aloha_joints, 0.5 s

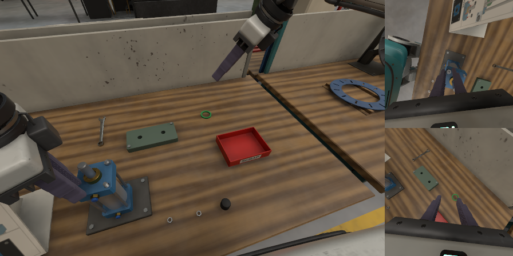R joints 114 51 -99 94 -73 68 -3, 566 -193 261, 35 35 -87, 71 -71 0, 50. L joints 94 51 -72 133 106 -104 -156, 309 183 194, 0 0 -100, 87 50 0, 21. Torso joints 372. Base. Camera 147 -16 500, 66 -14 -74, -20 -98 0
[1.633, 0.888, -1.252, 2.317, 1.852, -1.811, -2.723, 0.16, 1.982, 0.894, -1.734, 1.636, -1.278, 1.192, -0.051, 0.39, 0.372, 0.000, 0.000, 0.000]

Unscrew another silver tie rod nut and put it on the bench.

[1.650, 0.894, -1.276, 2.320, 1.853, -1.795, -2.661, 0.00, 1.982, 0.894, -1.735, 1.637, -1.279, 1.191, -0.051, 0.39, 0.372, 0.000, 0.000, 0.000]
